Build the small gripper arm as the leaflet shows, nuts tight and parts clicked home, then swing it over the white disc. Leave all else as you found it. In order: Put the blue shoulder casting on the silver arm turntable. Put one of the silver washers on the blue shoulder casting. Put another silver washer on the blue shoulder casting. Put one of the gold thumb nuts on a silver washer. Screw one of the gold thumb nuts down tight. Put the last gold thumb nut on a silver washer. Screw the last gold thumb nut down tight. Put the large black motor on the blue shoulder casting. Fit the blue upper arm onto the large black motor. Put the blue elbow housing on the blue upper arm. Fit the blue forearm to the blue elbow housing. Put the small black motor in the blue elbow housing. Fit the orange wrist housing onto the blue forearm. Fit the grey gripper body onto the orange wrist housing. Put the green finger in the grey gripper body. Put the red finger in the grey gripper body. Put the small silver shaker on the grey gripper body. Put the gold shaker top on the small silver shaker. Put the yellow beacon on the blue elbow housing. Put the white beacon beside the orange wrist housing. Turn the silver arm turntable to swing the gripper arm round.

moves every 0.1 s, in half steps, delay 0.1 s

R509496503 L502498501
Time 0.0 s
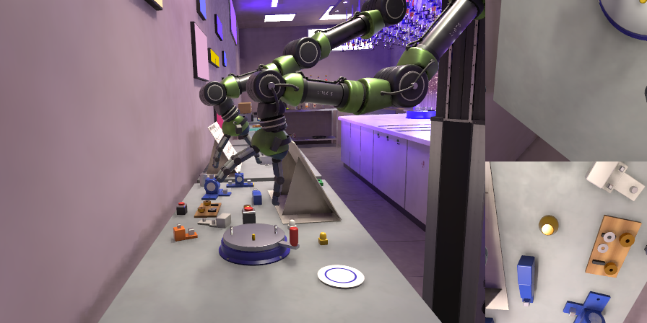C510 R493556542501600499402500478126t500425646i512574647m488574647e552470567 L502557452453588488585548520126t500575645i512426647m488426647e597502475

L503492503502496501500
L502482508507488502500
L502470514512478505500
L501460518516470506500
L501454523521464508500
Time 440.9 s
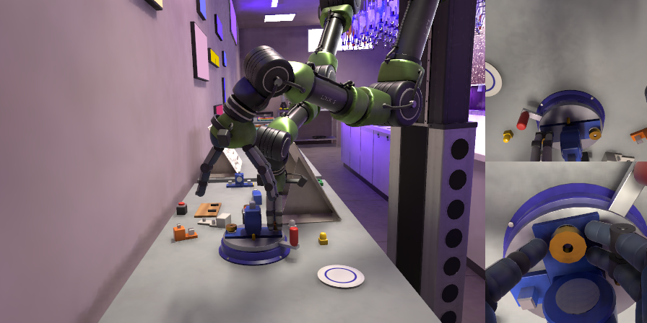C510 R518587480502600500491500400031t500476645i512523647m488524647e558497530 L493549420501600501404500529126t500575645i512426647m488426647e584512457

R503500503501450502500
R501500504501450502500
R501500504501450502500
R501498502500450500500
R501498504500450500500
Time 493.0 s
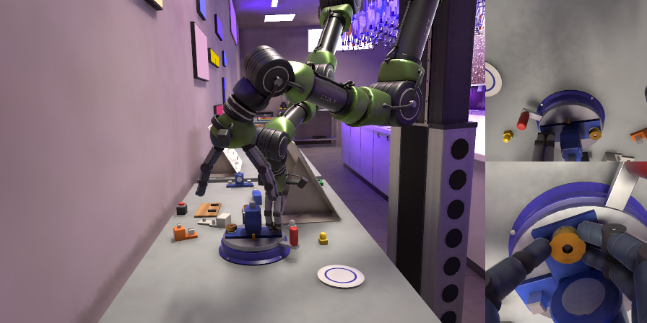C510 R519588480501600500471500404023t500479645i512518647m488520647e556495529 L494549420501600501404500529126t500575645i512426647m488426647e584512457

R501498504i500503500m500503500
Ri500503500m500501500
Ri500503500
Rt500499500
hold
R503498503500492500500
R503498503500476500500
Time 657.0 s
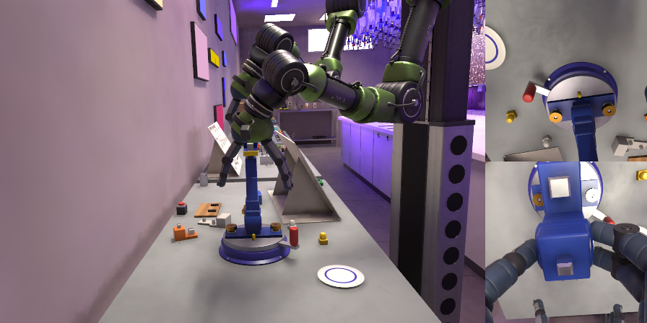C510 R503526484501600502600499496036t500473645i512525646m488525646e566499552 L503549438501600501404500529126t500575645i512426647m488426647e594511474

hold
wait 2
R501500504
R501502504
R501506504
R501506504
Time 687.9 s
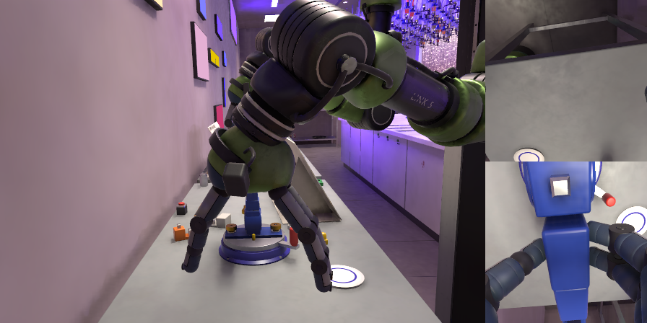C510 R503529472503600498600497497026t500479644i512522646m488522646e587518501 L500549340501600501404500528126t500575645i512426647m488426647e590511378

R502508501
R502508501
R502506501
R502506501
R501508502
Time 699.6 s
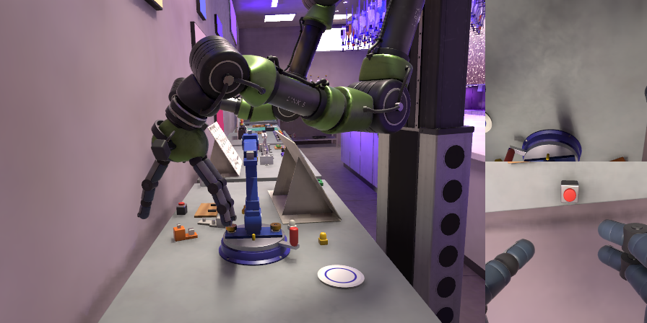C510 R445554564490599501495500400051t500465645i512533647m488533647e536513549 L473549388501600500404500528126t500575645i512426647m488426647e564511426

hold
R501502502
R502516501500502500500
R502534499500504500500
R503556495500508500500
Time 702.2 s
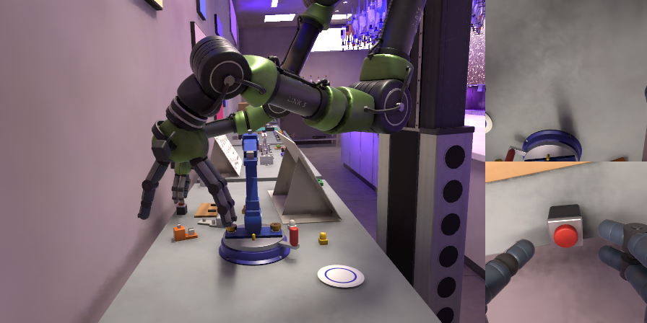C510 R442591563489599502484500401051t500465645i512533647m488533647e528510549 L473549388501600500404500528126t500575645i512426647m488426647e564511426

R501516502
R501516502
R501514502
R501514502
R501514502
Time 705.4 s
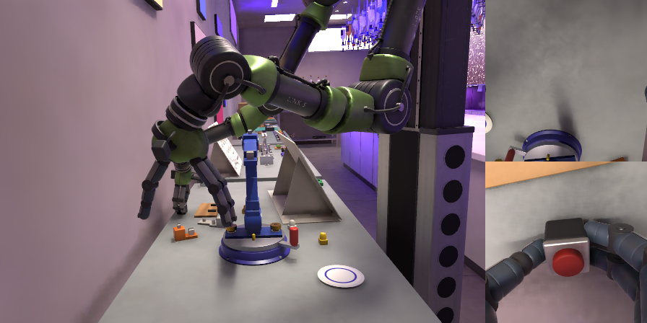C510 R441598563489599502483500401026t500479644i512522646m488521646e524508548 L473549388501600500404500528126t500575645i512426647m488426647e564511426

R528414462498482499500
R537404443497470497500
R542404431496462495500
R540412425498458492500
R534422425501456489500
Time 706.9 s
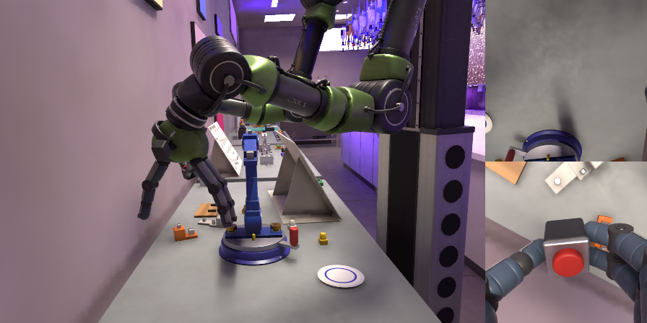C510 R455557524513599506561497421026t500479644i512522646m488521646e539513539 L474549388501600501404500528126t500575645i512426647m488426647e564511426

R542450433496454493500
R550452437494454495500
R560452442491454498500
R566450449490454501500
R576448454487456504500
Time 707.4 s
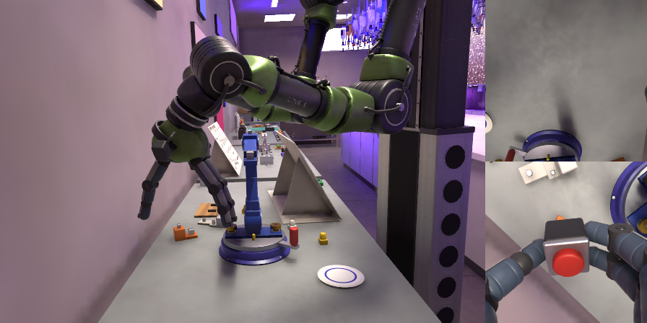C510 R465547511514599507583492445026t500479644i512522646m488521646e545515538 L474549388501600501404500528126t500575645i512426647m488426647e564511426

R583446458485456507500
R590444467484458509500
R597438475482458510500
R604432483481460512500
R610426490479460513500
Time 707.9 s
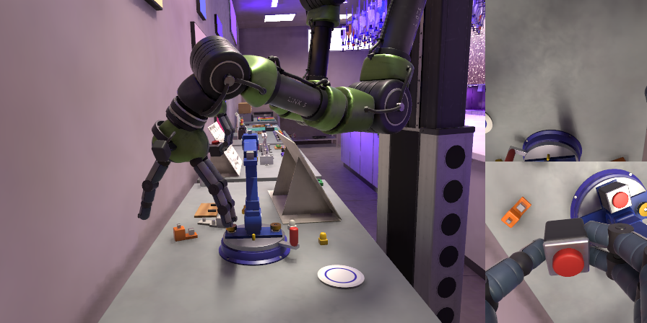C510 R483535504506600499596494473026t500479644i512522646m488521646e560518545 L474549388501600501404500528126t500575645i512426647m488426647e564511425

R610426490479462513500
R604426485481466512500
R584438473484474509500
R554456463489484505500
R526476463
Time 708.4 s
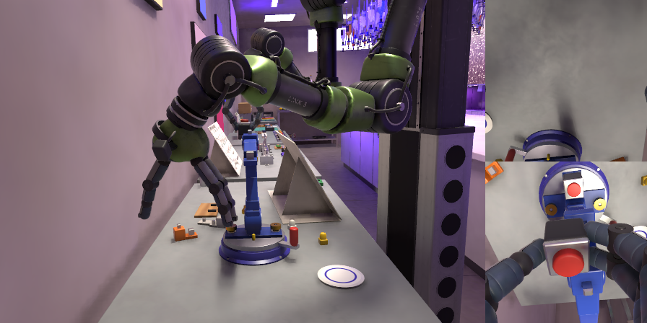C510 R501522500499599488600500494026t500479644i512522646m488521646e570518554 L474549388501600501404500528126t500575645i512426647m488426647e564511425

R511490474
Rt500525490i500477491m500477491
hold
hold
hold
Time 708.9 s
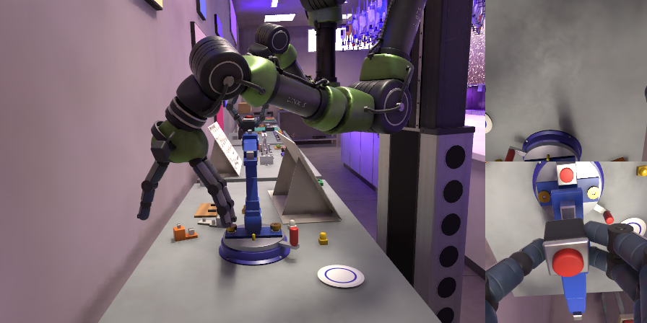C510 R503521495499599487600501496026t500479644i512521646m488521646e569518553 L473549388501600501404500528126t500575645i512426647m488426647e564511425

hold
hold
R501500504
hold
hold
hold
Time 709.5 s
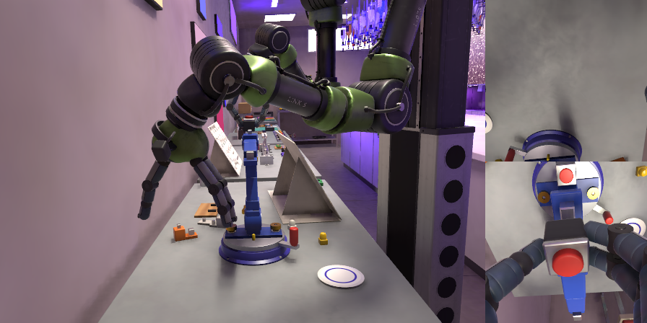C510 R503521496499599487600500496026t500479644i512521646m488521646e569518553 L473549388501600501404500528126t500575645i512426647m488426647e564511425

hold
R503504503
R503508503499498498500
R503514503
R504514505
R506514505499500498500
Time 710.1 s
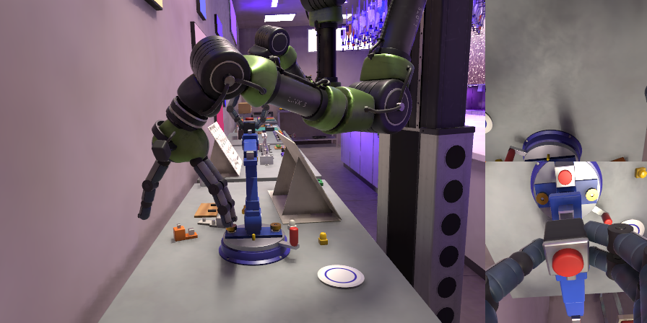C510 R503523496500599486600500497026t500479644i512521646m488521646e570518554 L474549388501600501404500528126t500575645i512426647m488426647e564511425

R506514505
R505514503501500498500
R503514503
R502514501499498498500
R502514501
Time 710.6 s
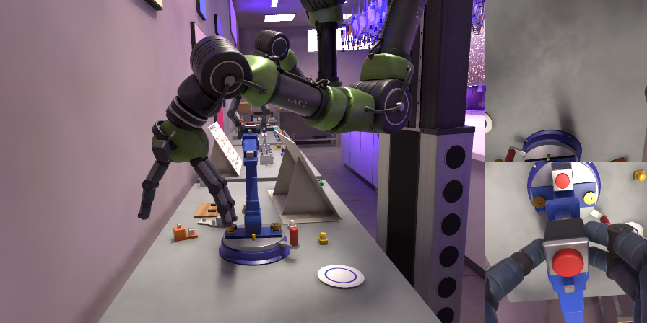C510 R504526496501599487600498497026t500479644i512521646m488521646e571518555 L474549388501600501404500528126t500575645i512426647m488426647e564511425

R502514501
R502514501500500500500
R502512501
hold
Rm500476490
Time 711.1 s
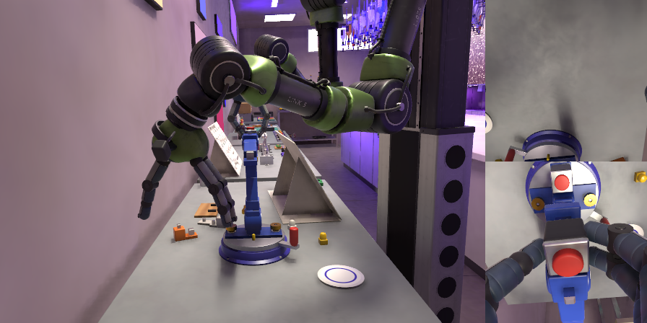C510 R504529496502599487600498498026t500479644i512521646m488521646e573518556 L474549388501600501404500528126t500575645i512426647m488426647e564511425

hold
hold
R500500500500502500500
hold
R500500500
R500500500
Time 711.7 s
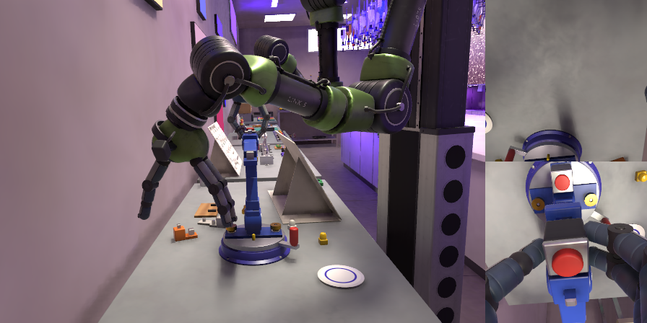C510 R503529496502599487600498497026t500479644i512521646m488521646e573518556 L474549388501600501404500528126t500575645i512426647m488426647e564511425

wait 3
R502500501
R502502501
R502506501
R502508501
R501508502
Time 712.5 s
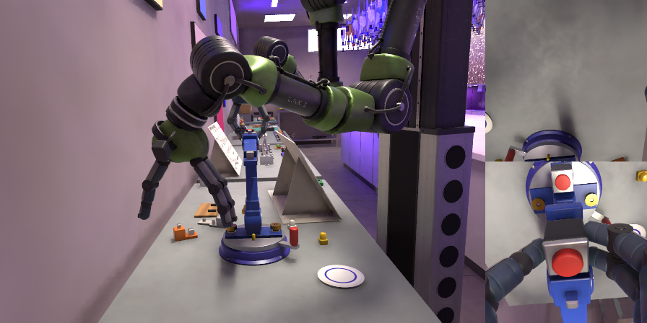C510 R503530496502599487600498497026t500479644i512521646m488521646e573518557 L474549388501600501404500528126t500575645i512426647m488426647e564511425

R501508502
R501506504
R501506502
R501508502
R501508502
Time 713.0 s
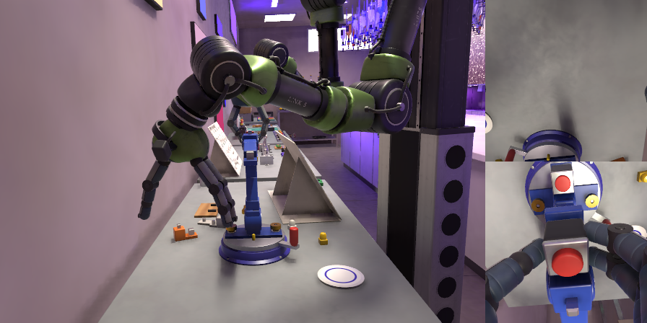C510 R503532496502599487600498497026t500479644i512521646m488521646e574518557 L474549388501600501404500528126t500575645i512426647m488426647e564511425

R501508504
R501508504
R501508504
R501508504
R501508502
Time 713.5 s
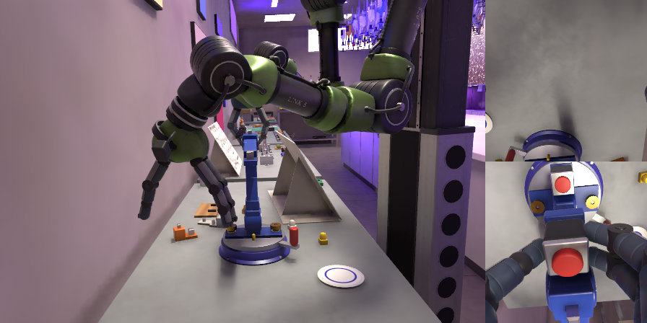C510 R503534496502599487600498497026t500479644i512521646m488521646e574518558 L474549388501600501404500528126t500575645i512426647m488426647e564511425

R501508502
R501508502
Rt500524491i500476490
hold
hold
R501502502
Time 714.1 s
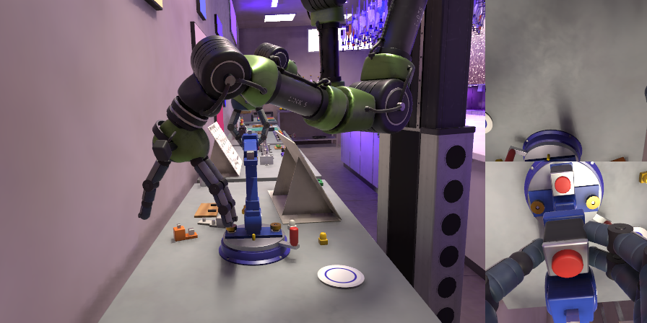C510 R503534496502599487600498497026t500478644i512521646m488521646e574518558 L474549388501600501404500528126t500575645i512426647m488426647e564511425

R501498502
hold
R501498504
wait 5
R501496502
R499496504
hold
hold
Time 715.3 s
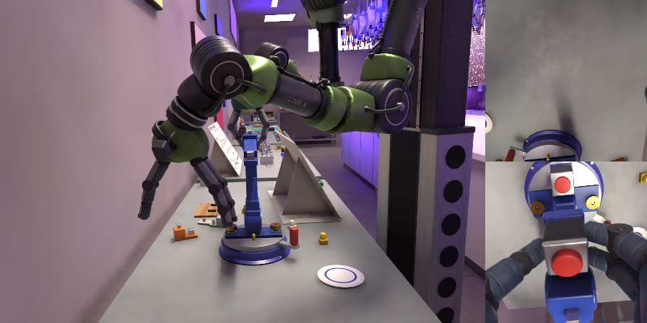C510 R503534496502599487600498497026t500478645i512521646m488521646e574518558 L474549388501600501404500528126t500575645i512426647m488426647e564511425

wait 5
Rt500513496i500488496m500487496
R502498506t500501500i500499500m500499500
Rt500499500i500501500m500501500
Rt500497500i500502500m500502500
Rt500496500i500503500m500503500
Rt500492500i500508500m500508500
Rt500492500i500508500m500508500
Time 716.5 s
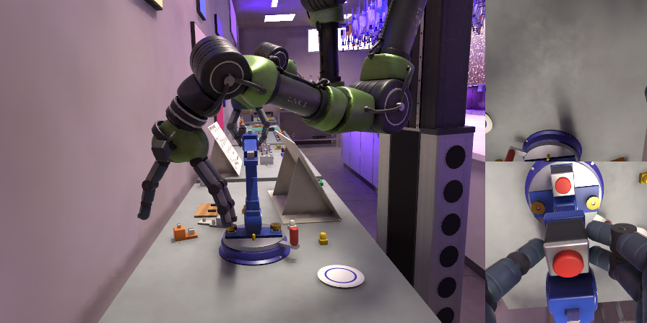C510 R503534496502599487600498497034t500474645i512525647m488525647e575518558 L474549388501600501404500528126t500575645i512426647m488426647e564511425

hold
hold
Ri500501500
hold
hold
R502490506
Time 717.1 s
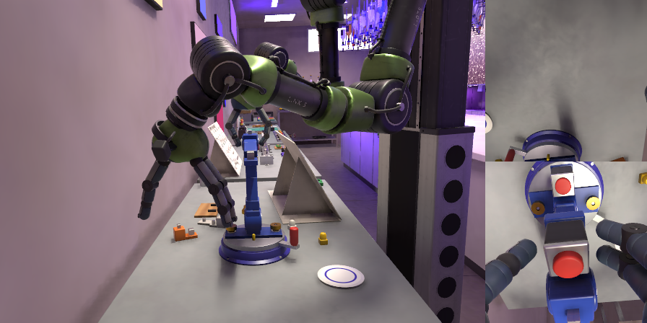C510 R503534496502599487600498497048t500467645i512532647m488532647e575518558 L474549388501600501404500528126t500575645i512426647m488426647e564511425

R503478510
R503464516
R498456520
R484456530
R463464536501502498500
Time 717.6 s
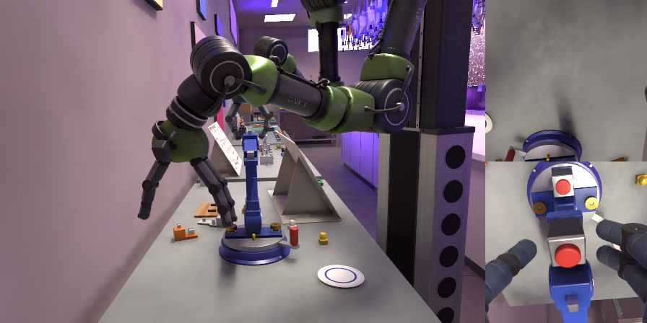C510 R503528499502599487600498497048t500467645i512532647m488532647e574518557 L474549388501600501404500528126t500575645i512426647m488426647e564511425

R435482541503508497500
R412500539505518496500
R411522531507530496500
R424540519508538493500
R438550508508544493500
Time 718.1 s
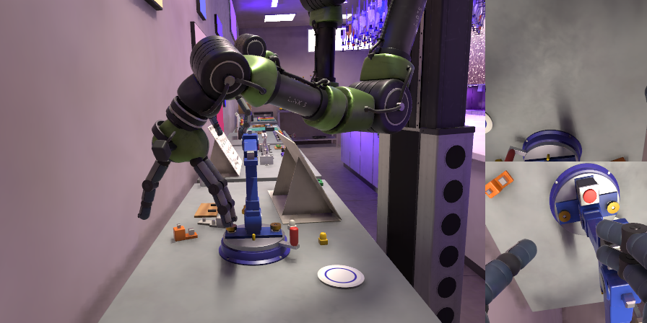C510 R487528506504599489598494483048t500467645i512532647m488532647e564518549 L473549388501600501404500528126t500575645i512426647m488426647e564511425

R445554504509548495500
R450554500507550496500
R451554498505550496500
R453554495503550497500
R453554495504550499500
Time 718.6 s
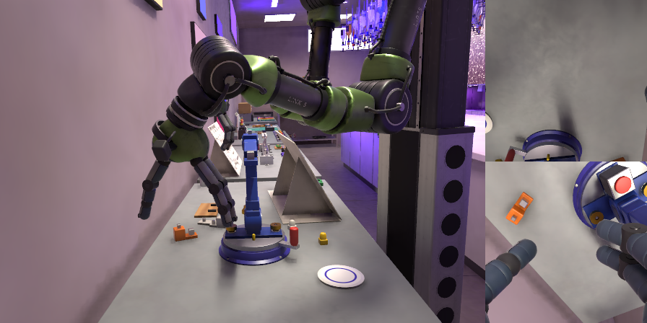C510 R476540506505600492586492450048t500467645i512532647m488532647e556517544 L474549388501600501404500528126t500575645i512426647m488426647e564511426

R453554491502550499500
R455552489500550500500
R456552486498550499500
R458552486498548501500
R462550484496548501500
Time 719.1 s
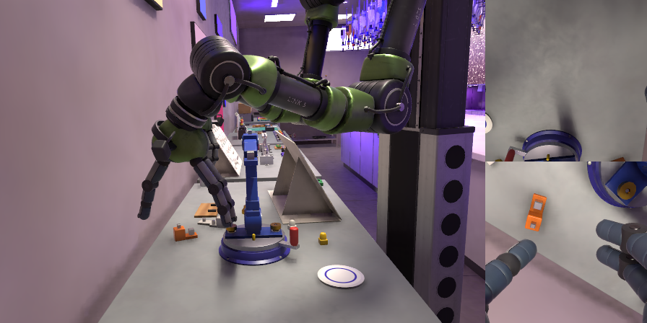C510 R466551503503600491563491423048t500467645i512532647m488532647e548516539 L474549388501600501404500528126t500575645i512426647m488426647e564511426

R464550484496550501500
R466546483494550502500
R468544483492550500500
R472542483490548501500
R472540483490548501500
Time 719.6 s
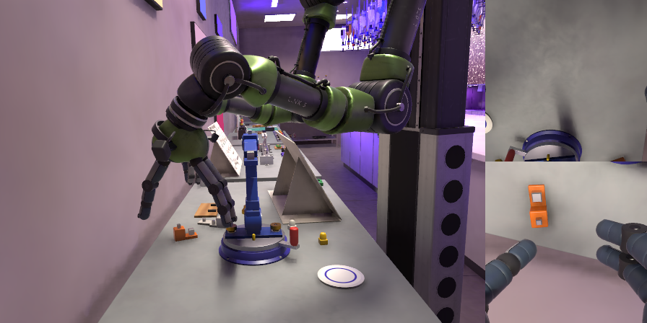C510 R459561499499599486533487406048t500467645i512532647m488532647e540513535 L474549388501600501404500528126t500575645i512426647m488426647e564511426

R474538485490548501500
R476538484492550500500
R479536485492550500500
R479534487490550501500
R482530489490548501500
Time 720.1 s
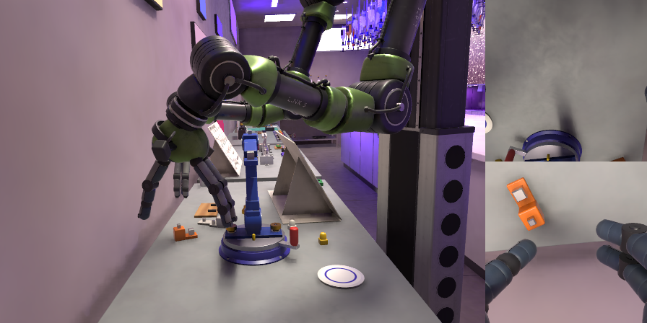C510 R454568496493598482502482402048t500467645i512532647m488532647e535511532 L474549388501600501404500528126t500575645i512426647m488426647e564511426

R484528490489548499500
R485524492491548498500
R485524492491550498500
R486522494491550498500
R488520493491550498500
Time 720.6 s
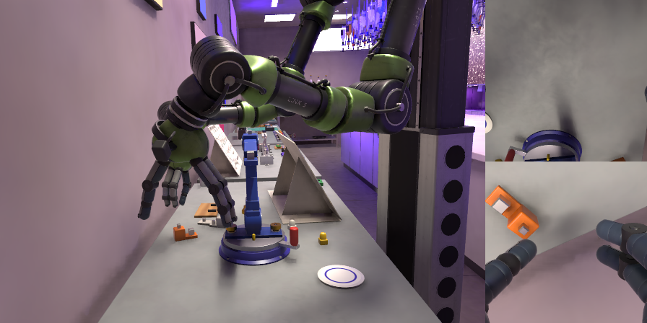C510 R450575493486597479465475410048t500467645i512532647m488532647e528507530 L474549388501600501404500528126t500575645i512426647m488426647e564511426

R489518497493548498500
R489516499493548498500
R492516502493550496500
R494516502493550496500
R495514504494550495500
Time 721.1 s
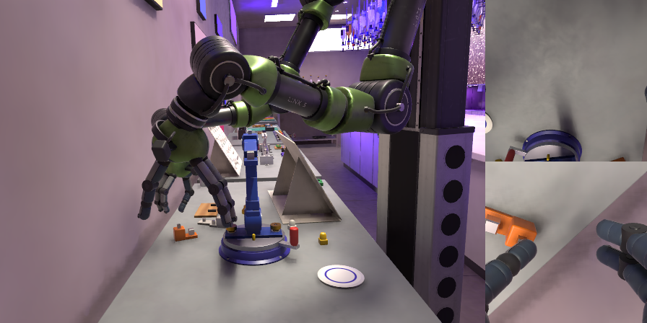C510 R447579492480596480436472429048t500467645i512532647m488532647e524505529 L474549388501600501404500528126t500575645i512426647m488426647e564511426

R497512503494548495500
R499512504496548493500
R500510506496548493500
R500508506496550493500
R502508508496550493500
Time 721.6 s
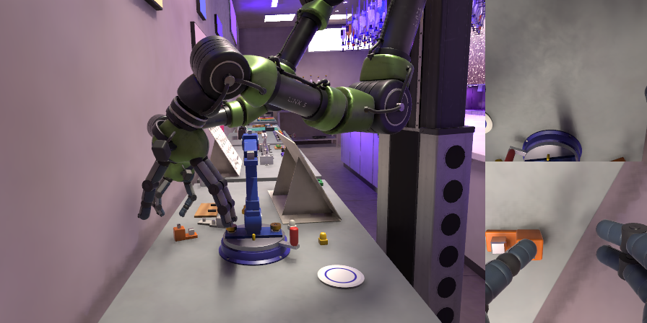C510 R446581493478596484416473453048t500467645i512532647m488532647e521503529 L474549388501600501404500528126t500575645i512426647m488426647e564511426

R502506508496550493500
R502506508496548493500
R503504510496548493500
R503504511498548492500
R503504511498550492500
